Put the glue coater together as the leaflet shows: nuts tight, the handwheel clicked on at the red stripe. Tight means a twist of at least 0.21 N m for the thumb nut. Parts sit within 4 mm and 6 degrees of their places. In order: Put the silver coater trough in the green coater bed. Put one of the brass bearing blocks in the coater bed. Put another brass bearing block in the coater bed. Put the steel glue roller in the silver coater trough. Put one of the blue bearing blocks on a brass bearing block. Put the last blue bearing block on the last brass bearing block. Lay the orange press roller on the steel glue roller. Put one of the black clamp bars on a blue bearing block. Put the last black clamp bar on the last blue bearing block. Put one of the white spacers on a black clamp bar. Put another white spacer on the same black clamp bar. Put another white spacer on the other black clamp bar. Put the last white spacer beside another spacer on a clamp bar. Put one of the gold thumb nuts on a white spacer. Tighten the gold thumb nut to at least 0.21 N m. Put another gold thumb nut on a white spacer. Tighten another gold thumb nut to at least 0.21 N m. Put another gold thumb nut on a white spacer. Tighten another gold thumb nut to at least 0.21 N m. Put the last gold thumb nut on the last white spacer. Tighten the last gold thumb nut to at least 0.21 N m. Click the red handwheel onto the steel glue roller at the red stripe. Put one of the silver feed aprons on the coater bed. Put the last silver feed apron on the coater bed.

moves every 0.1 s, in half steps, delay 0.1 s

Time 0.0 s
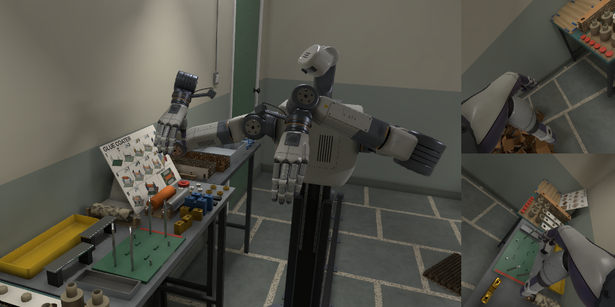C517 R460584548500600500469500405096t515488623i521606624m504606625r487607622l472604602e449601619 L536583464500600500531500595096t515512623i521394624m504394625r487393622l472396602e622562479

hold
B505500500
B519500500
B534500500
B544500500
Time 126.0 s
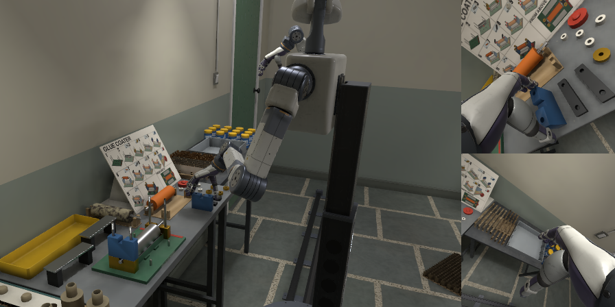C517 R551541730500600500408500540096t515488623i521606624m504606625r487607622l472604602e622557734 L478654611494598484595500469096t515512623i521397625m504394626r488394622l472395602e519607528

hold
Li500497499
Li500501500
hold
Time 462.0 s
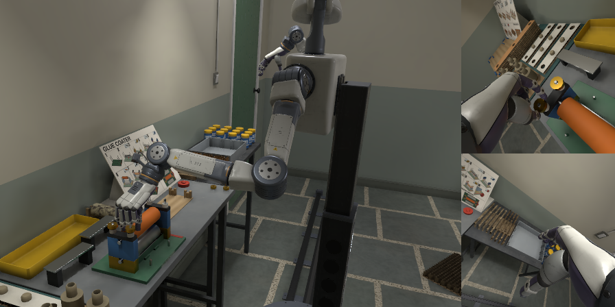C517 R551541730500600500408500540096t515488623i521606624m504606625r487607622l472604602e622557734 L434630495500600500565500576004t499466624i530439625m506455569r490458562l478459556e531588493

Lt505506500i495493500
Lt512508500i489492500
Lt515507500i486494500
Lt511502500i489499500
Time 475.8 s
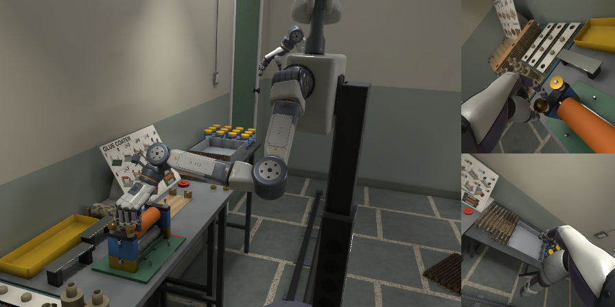C517 R551541730500600500408500540096t515488623i521606624m504606625r487607622l472604602e622557734 L434630495500600500565500576008t498468624i530436625m506455569r490458562l478459556e531588493

Lt515507500i486494500
Lt510501499i490500499
Lt505493498i496508498
Lt502486497i500514497
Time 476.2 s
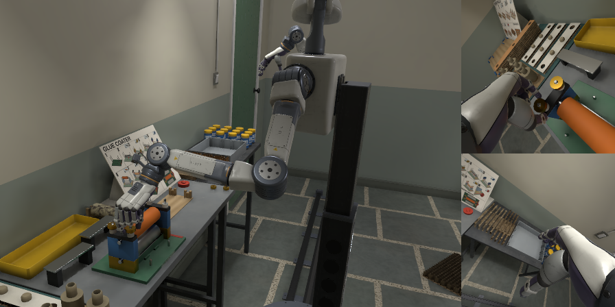C517 R551541730500600500408500540096t515488623i521606624m504606625r487607622l472604602e622557734 L434630495500600500565500576016t514474624i515431625m506455569r490458562l478459556e531588493

Lt502485497i502515497
Lt498487497
Lt498487497i503514497
Lt497486497i503514496
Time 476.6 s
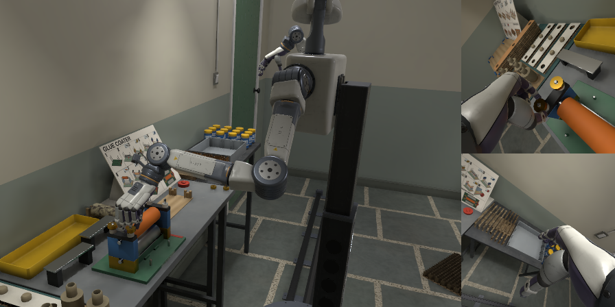C517 R551541730500600500408500540096t515488623i521606624m504606625r487607622l472604602e622557734 L434630495500600500565500576012t513471624i516433625m506455569r490458562l478459556e531588493

Li504515496
Lt498485497i504515496
Lt499484497
Lt499484497i502515496
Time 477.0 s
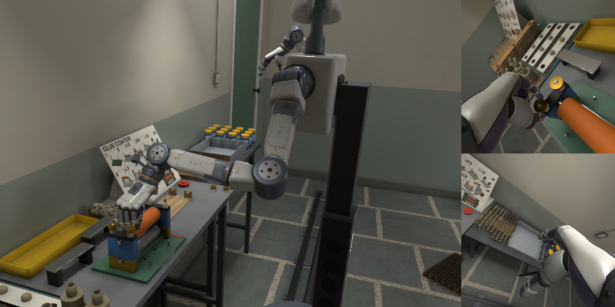C517 R551541730500600500408500540096t515488623i521606624m504606625r487607622l472604602e622557734 L434630495500600500565500576010t507470624i522435625m506455569r490458562l478459556e531588493

Lt501483497i501515496
hold
Lt497500500i503500500
Lt497503500i504497500
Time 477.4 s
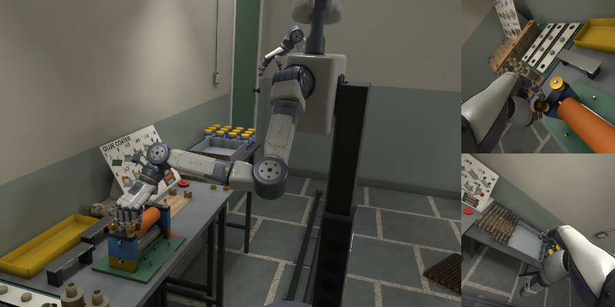C517 R551541730500600500408500540096t515488623i521606624m504606625r487607622l472604602e622557734 L434630495500600500565500576007t502468624i526437626m506455569r490458562l478459556e531588493

Lt498504500i502496500
Lt503505500i497495500
Lt509505500i491495500
Lt512505500i488496500
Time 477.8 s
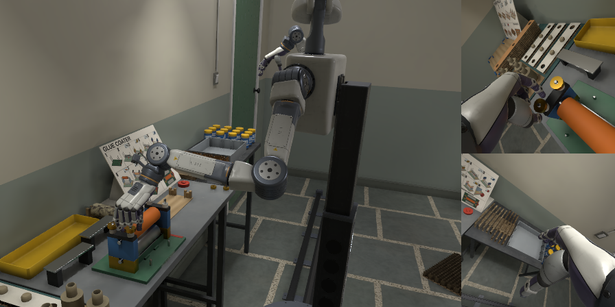C517 R551541730500600500408500540096t515488623i521606624m504606625r487607622l472604602e622557734 L434630495500600500565500576015t504473624i524431626m506455569r490458562l478459556e531588493

Lt510502499i491499499
Lt506495499i495505499
Lt503488498i499512498
Lt502485497i501515497
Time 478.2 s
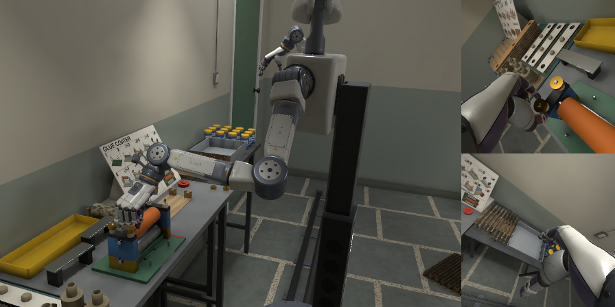C517 R551541730500600500408500540096t515488623i521606624m504606625r487607622l472604602e622557734 L434630495500600500565500576013t514472624i515433625m506455569r490458562l478459556e531588493

Lt498487497i502515496
hold
Li503514496
Lt499487497
Li503514496
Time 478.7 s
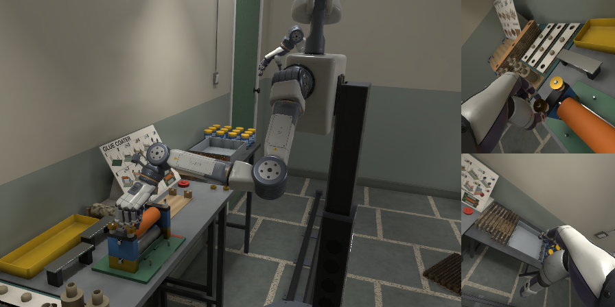C517 R551541730500600500408500540096t515488623i521606624m504606625r487607622l472604602e622557734 L434630495500600500565500576011t512471624i516434625m506455569r490458562l478459556e531588493

Lt499486497
Li502514496
Li502514496
hold
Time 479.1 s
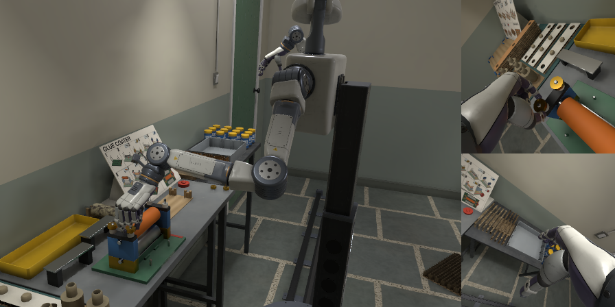C517 R551541730500600500408500540096t515488623i521606624m504606625r487607622l472604602e622557734 L434630495500600500565500576011t511470624i517434625m506455569r490458562l478459556e531588493

Lt500501500i502500500
Lt499504500i502497500
Lt499505500i501496500
Lt500503500i499497500
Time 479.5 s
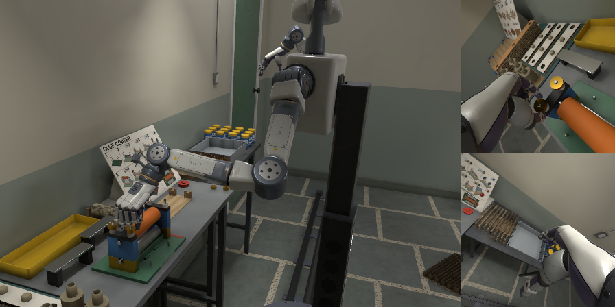C517 R551541730500600500408500540096t515488623i521606624m504606625r487607622l472604602e622557734 L434630495500600500565500576014t510473624i520432625m506455569r490458562l478459556e531588493

Lt502502500i497498500
Lt504501500i496499500
Lt504501500i496500500
Lt503497499i498504499
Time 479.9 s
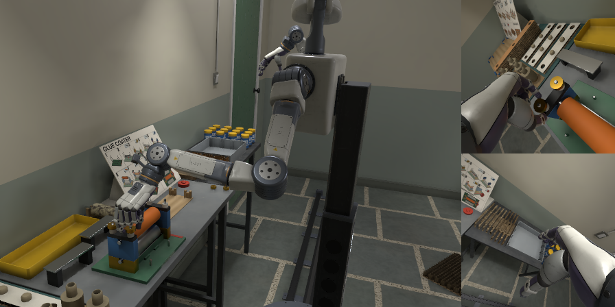C517 R551541730500600500408500540096t515488623i521606624m504606625r487607622l472604602e622557734 L434630495500600500565500576018t512476624i516429625m506455569r490458562l478459556e531588493

Lt502490498i500510498
Lt502485497i502515497
Lt498486497i502515497
L500500500
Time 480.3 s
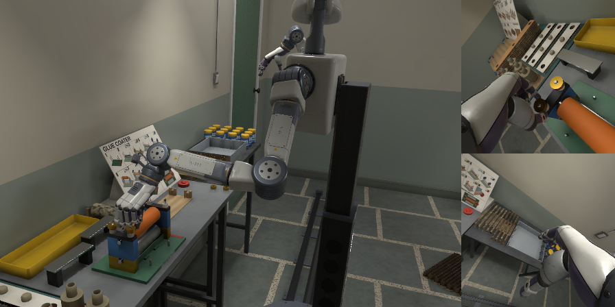C517 R551541730500600500408500540096t515488623i521606624m504606625r487607622l472604602e622557734 L434630495500600500565500576012t513471624i515433625m506455569r490458562l478459556e531588493

Lt499487497
hold
Li502514496
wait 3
Li502514496
Lt502487497i502513497
Lt501493498i501507498
Lt500501500i501499500
Lt499504500i500496500
hold
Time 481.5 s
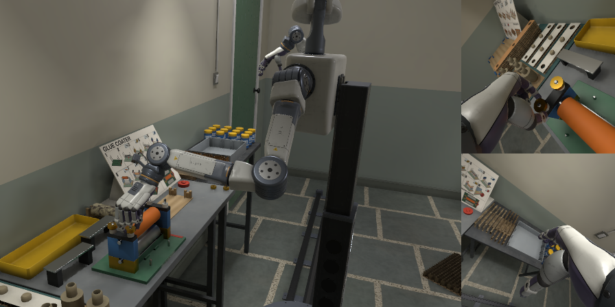C517 R551541730500600500408500540096t515488623i521606624m504606625r487607622l472604602e622557734 L434630495500600500565500576015t513473624i516431625m506455569r490458562l478459556e531588493

Lt500503500
Lt501502500i499499500
Lt502501500
Lt500499500
Lt501500500i500501500m500501504r500501501l500501501
Lt501501500r500500502l500500502
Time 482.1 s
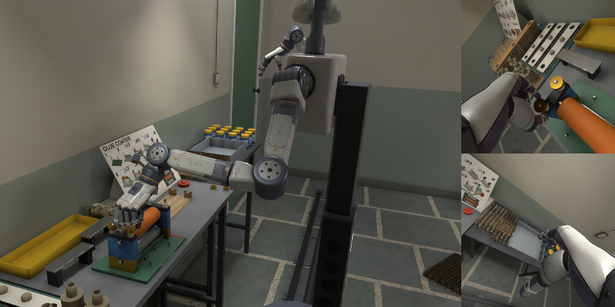C517 R551541730500600500408500540096t515488623i521606624m504606625r487607622l472604602e622557734 L434630495500600500565500576018t514476624i515429625m506456570r490458563l478459557e531588493

Lr500500502
Lt501503501i500497501m500501503l500500501
Lt500511502i500487502m499499516
Lt500519502i503480502m498481540r500501501
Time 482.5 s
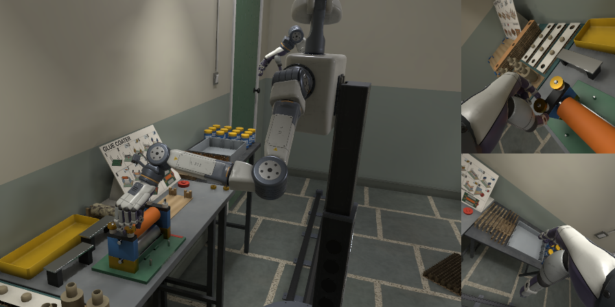C517 R551541730500600500408500540096t515488623i521606624m504606625r487607622l472604602e622557734 L434630495500600500565500576024t515480625i516425627m506457578r490458564l478460558e531588493

Lt500528499i506474499m499452547l501501501
Lt501522498i504480498m499442533r500501501
Lt500516497i505487497m501456511r500501501
Li503494498m502478501
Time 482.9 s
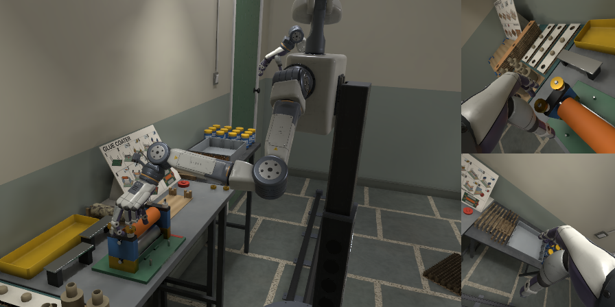C517 R551541731500600500408500540096t515488623i521606624m504606625r487607622l472604602e622557734 L434630495500600500565500576094t515508624i521398625m505401626r490459566l479461559e531588493

Lm502492499
hold
Lm500498500
hold
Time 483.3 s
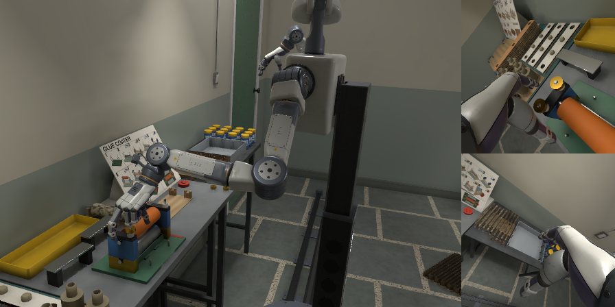C517 R551541730500600500408500540096t515488623i521606624m504606625r487607622l472604602e622557734 L434630495500600500565500576096t515512623i523398625m506394625r490460566l479461559e531588493

Lt500496501i501500500m500502500
L499502499t500484501i501510500m500512500
L497502494
Lt500488500i500508499m500512500
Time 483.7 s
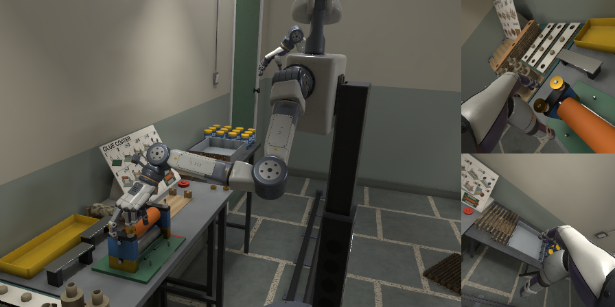C517 R551541730500600500408500540096t515488623i521606624m504606625r487607622l472604602e622557734 L434631495500600500565500576078t515499625i524407626m506403625r490460566l479461559e531588493

Lt500488500i500508499m500512500
Lt500486500i500511500m500512500
Lt500486500i500512500m500512500
Lt500489500i500512500m500512500
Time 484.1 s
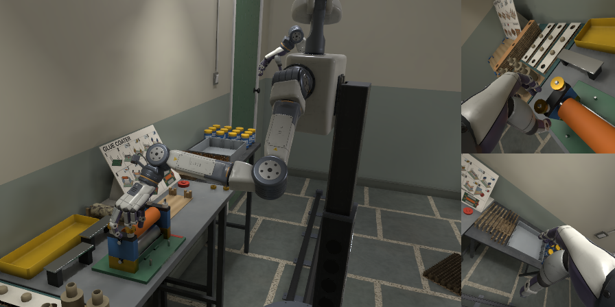C517 R551541730500600500408500540096t515488623i521606624m504606625r487607622l472604602e622557734 L434631495500600500565500576050t515484624i524419626m506418625r490460566l479461559e531588493

Lt500491500i500512500m500512500
Lt500491500i500512500m500512500
L501500499t500491500i500512500m500512500
Lt500500499i500504500m500504500
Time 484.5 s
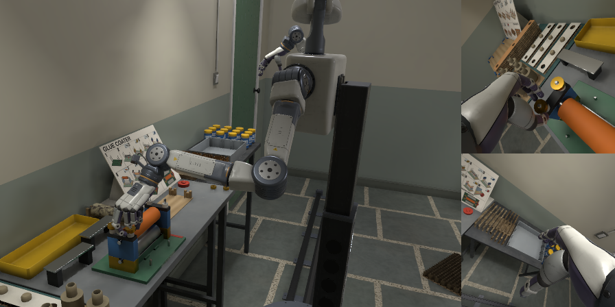C517 R551541730500600500408500540096t515488623i521606624m504606625r487607622l472604602e622557734 L434631495500600500565500576026t515475625i524434626m506433626r490460566l479461559e531588493

Lt501492497i499502498m500501498r500500498l500500499
Lt502481494i499506497m500504496r500500497l500500497
Lt503473490i498510496m499509495r500500497
L499498499500502500500t503470489i498512496m499510496r500500497l501500497
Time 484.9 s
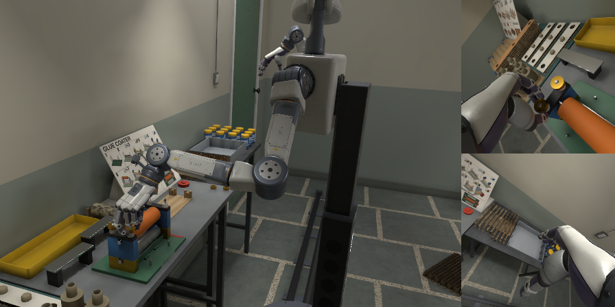C517 R551541730500600500408500540096t515488623i521606624m504606625r487607622l472604602e622557734 L434631495500600500565500576021t515472623i523436624m506436623r490460563l479461557e532588493

L497498497500508500500r500500497
L497498497500516500500t504470489i498515495m500511496r500500497l501499498
L497498497500520500500t504470488m500511496r500500497l500500498
L497500497500520500500l500500498
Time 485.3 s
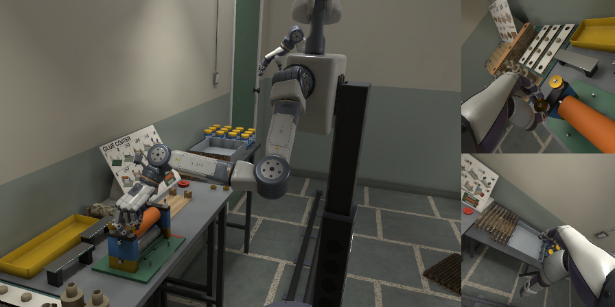C517 R551541730500600500408500540096t515488623i521606624m504606625r487607622l472604602e622557735 L434631495500600500572500569020t515472624i523435624m506437623r490460560l479460554e533586491

L496500499499518501500r500499497l500500498
L496498499499518501500
L497500500501520501500
L497500497501520501500t502470488r500499499l500499499
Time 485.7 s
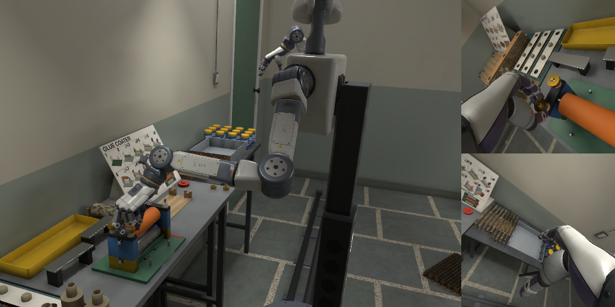C517 R551541730500600500408500540096t515488623i521606624m504606625r487607622l472604602e622557734 L434631495500600500581500559020t516471624i522435624m505437623r490459557l479460552e535584489

L499500499500520500500
L497500500500520500500
L497500500500520500500t501470488i499516495r499499499l500499499
L497500500500520500500
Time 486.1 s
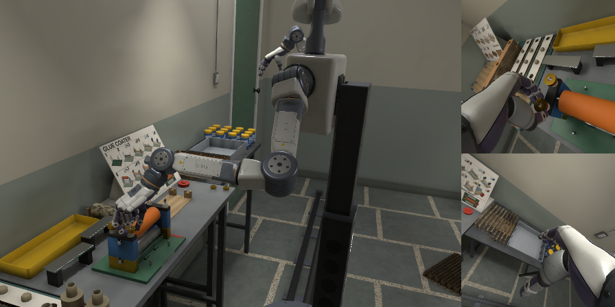C517 R551541730500600500408500540096t515488623i521606624m504606625r487607622l472604602e622557734 L434631495500600500588500547020t516471624i523435624m505438623r490458557l478459551e537582487

L497500500500520500500
L497500500501520501500
L497500500501520501500e504480487
L497500500500520500500
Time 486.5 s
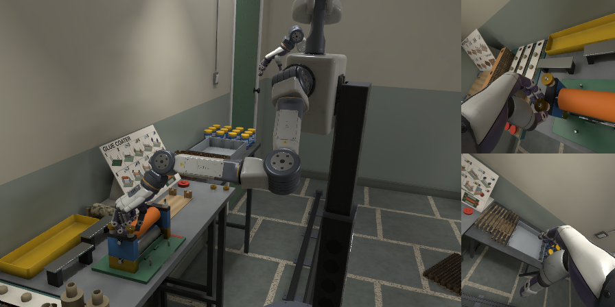C517 R551541730500600500408500540096t515488623i521606624m504606625r487607622l472604602e622557734 L434631495500600500594500534020t516471624i524436625m505438623r490458556l478458551e539579485

L496500501500520500500
L497500500500520500500
L499500501500520500500
L497500503500520500500
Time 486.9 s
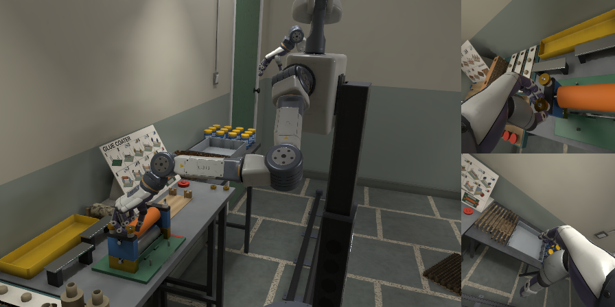C517 R551541730500600500408500540096t515488623i521606624m504606625r487607622l472604602e622557734 L434631494500600500598500520020t516471624i524436625m505438623r490458556l478458551e539575483

L497500503500520500500
L497500503500520500500
L497500503500520500500
L497500503501518501500t500470488r500499500
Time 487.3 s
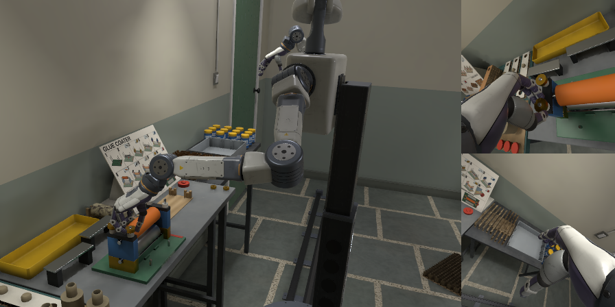C517 R551541730500600500408500540096t515488623i521606624m504606625r487607622l472604602e622557734 L434631494500600500600500507020t516471624i524436625m505438623r490458556l478458551e539572481

L497500503501514501500
L497500503500510500500
L497500503500508500500
L497500503500506500500
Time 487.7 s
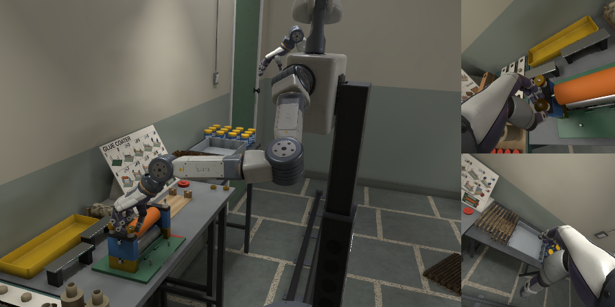C517 R551541730500600500408500540096t515488623i521606624m504606625r487607622l472604602e622557734 L434631494500600500600500499020t516472624i524436625m505438623r490457556l478458551e538571480

L497500503500506500500
L497500503500508500500
L497500503500508500500
L497500503500508500500
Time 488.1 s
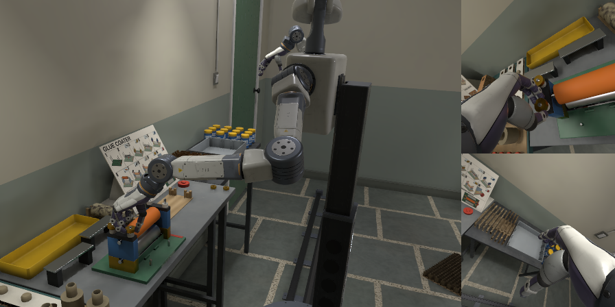C517 R551541730500600500408500540096t515488623i521606624m504606625r487607622l472604602e622557734 L434631494500600500600500495019t516472624i524436625m505438623r490457556l478458551e538570480

L497500503500508500500
L499500504500508500500
L500498503500508500500t499470488m500509497
L499498501500508500500e497488494
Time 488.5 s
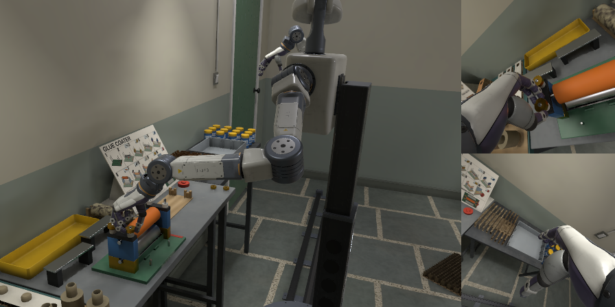C517 R551541730500600500408500540096t515488623i521606624m504606625r487607622l472604602e622557734 L434631494500600500599500490019t516471624i524435625m505438623r490457556l478458551e538569479

L497500503500508500500
L499500504500508500500
L500500503500508500500
L500500503501506499500
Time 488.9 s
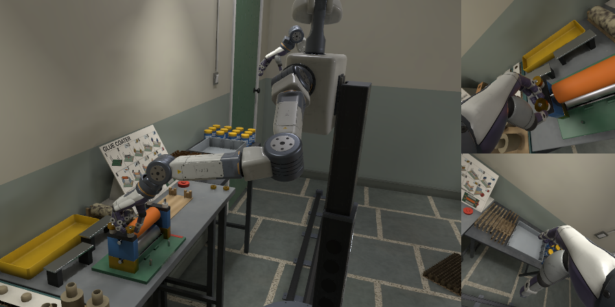C517 R551541730500600500408500540096t515488623i521606624m504606625r487607622l472604602e622557734 L434631494500600500599500485019t516471624i524435625m505438624r490457556l478458551e537567479

L499500504501508499500
L499500504500508500500t498470488
L500500503500508500500
L500500503500508500500
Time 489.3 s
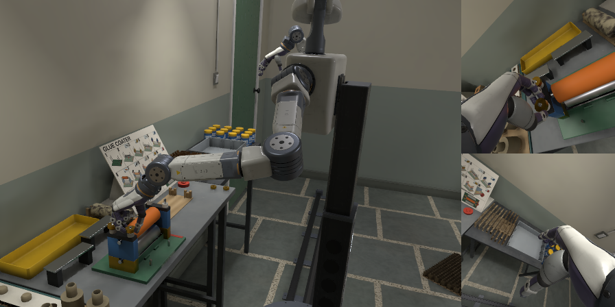C517 R551541730500600500408500540096t515488623i521606624m504606625r487607622l472604602e622557734 L434631494500600500598500481019t516471624i523435625m505438624r490457556l478458551e537567478

L500500503500508500500
L500500503500508500500
L500500503500508500500
L500500503500508500500
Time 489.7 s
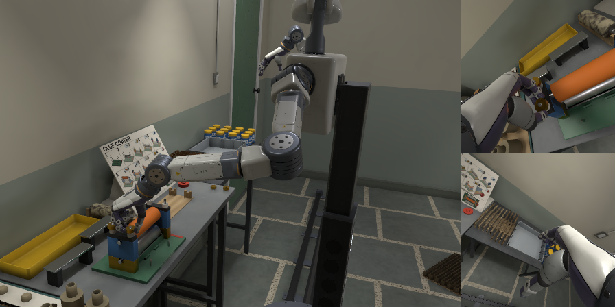C517 R551541730500600500408500540096t515488623i521606624m504606625r487607622l472604602e622557734 L434631494499600500597500476019t515471624i523435625m505439624r490457556l478458551e537566478

L500500503501508499500
L499500504501508499500
L499500504500508500500
L500500503500508500500
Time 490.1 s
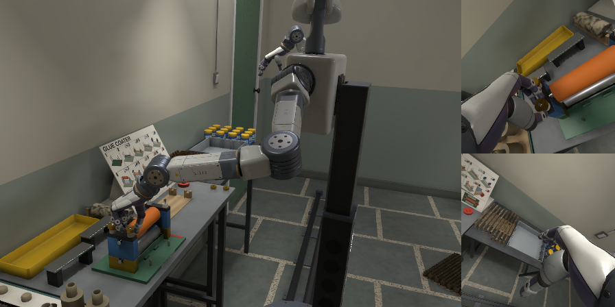C517 R551541730500600500408500540096t515488623i521606624m504606625r487607622l472604602e622557734 L434631494500600500596500472019t515471624i523435625m505439624r490457556l478458551e536566478

L500500503500508500500
L500500506500508500500t497470488m501508496e494494497
L500500506500508500500
L500500506500508500500
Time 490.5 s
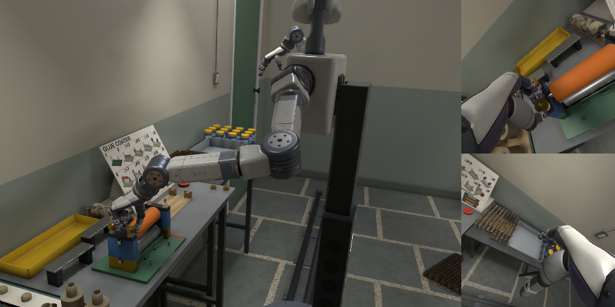C517 R551541730500600500408500540096t515488623i521606624m504606625r487607622l472604602e622557735 L434631494499600500595501468019t515471624i523435625m506438624r490457556l478458551e536565478

L500500506501508499500
L500500506501508499500
L500500503499498501500
L500500503499496501500
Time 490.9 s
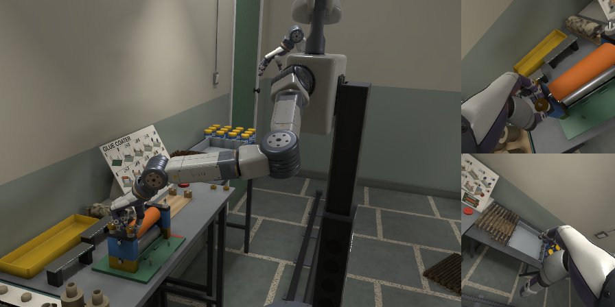C517 R551541730500600500408500540096t515488623i521606624m504606625r487607622l472604602e622557735 L434631494499600500594501466019t514471623i524435625m506438624r490457556l478458551e536565478

hold
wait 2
L499500501500500500500
Lt500471488
hold
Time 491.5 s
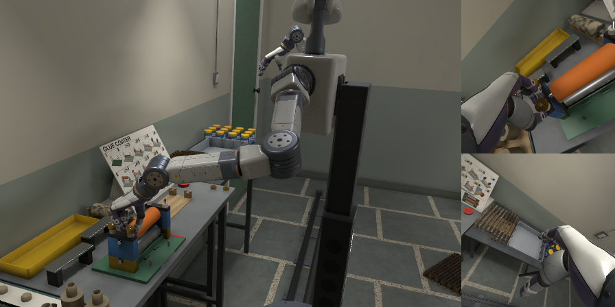C517 R551541730500600500408500540096t515488623i521606624m504606625r487607622l472604602e622557735 L434631494499600500595501467019t514471623i524435625m506438624r490457556l478458551e536566478

hold
Lt500479493i498512496m500506497
Lt500494498i499503499m500502499
Lt500501500i500499500m500499500
Lt500503500i500497500m500497500
Lt499505500i500495500m500494500
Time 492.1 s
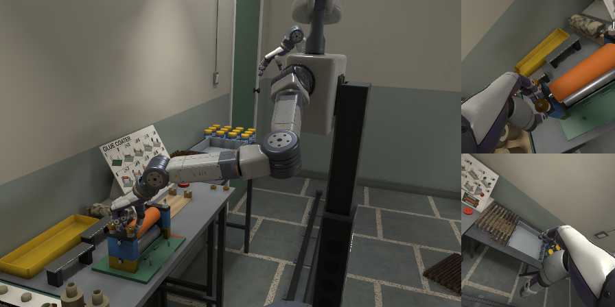C517 R551541730500600500408500540096t515488623i521606624m504606625r487607622l472604602e622557734 L434631494499600500594501467024t514474624i523434625m506437624r490457556l478458551e536565478

Lt500507500i500492500m500490501r500502504l500501501
Li500495500r500501503l501502505
Lt501503500m500495501r500502507l500502504
Lt501500501l500500504
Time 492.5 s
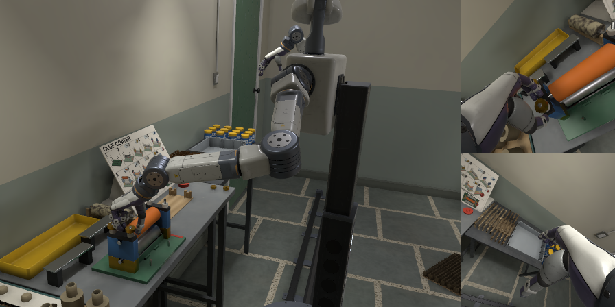C517 R551541730500600500408500540096t515488623i521606624m504606625r487607622l472604602e622557735 L434631494499600500594501467038t514481624i523427625m506427625r490459560l478460554e536566478

Lr500500504l500501504
L500498500r500500502l501501504
L500488500r500500502
L499476501
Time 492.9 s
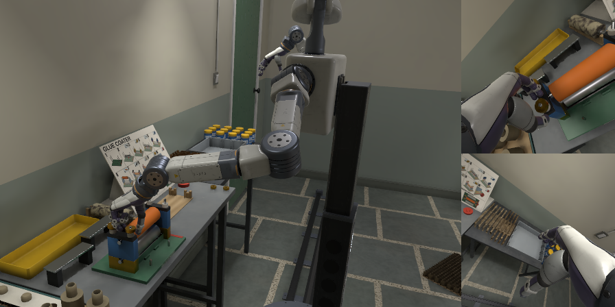C517 R551541730500600500408500540096t515488623i521606624m504606625r487607622l472604602e622557735 L434630494499600500594501467038t515480625i523427625m506427625r490460565l479461559e536565478

L497470503500498500500
L493472504500490500500
L490482504500480500500
L487492504500472500500
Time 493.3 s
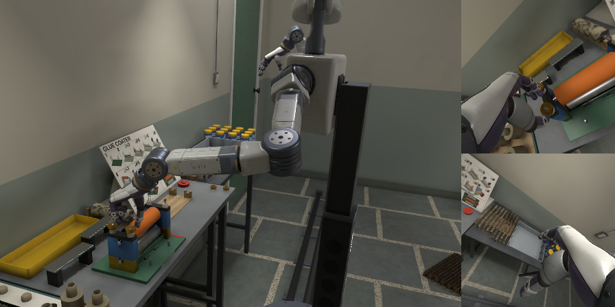C517 R551541730500600500408500540096t515488623i521606624m504606625r487607622l472604602e622557734 L432624495499600500596501474038t515480625i523427625m506427625r490459566l479461559e536564477

L486498505501466499500
L484500507501466499500
L483500505500466500500
L483500505499466499500e480502505
